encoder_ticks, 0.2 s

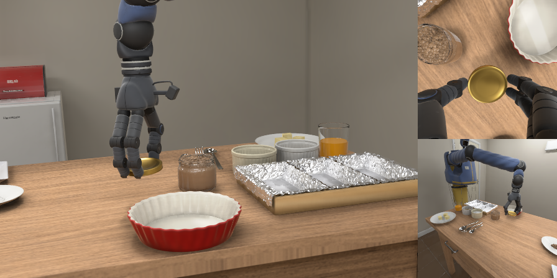R joints 93 19 -121 39 -72 26 57, 1043 -351 90, 0 2 -100, 57 82 2, 80, tips 0 -52 177, 15 51 178, -15 51 178. Torso joints 808. Camera 1175 698 353, -25 -95 -21, -96 26 -4
3110,2268,670,2489,1230,2341,2699,80,0,-52,177,15,51,178,-15,51,178,808

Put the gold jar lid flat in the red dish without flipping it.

3112,2254,700,2526,1224,2312,2744,66,0,-49,177,15,48,178,-15,49,178,808
